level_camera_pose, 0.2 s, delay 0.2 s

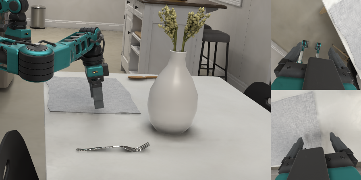R -88 441 1406, 16 98 8, 21 5 -98, 94. L -423 403 1707, 0 100 0, 82 0 -57, 94. Camera 1232, 2 27 96, 100 -8 0
R478610601516598508521505402094 L394601677500600500582500443094

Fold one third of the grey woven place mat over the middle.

R478612601516598508520505402058
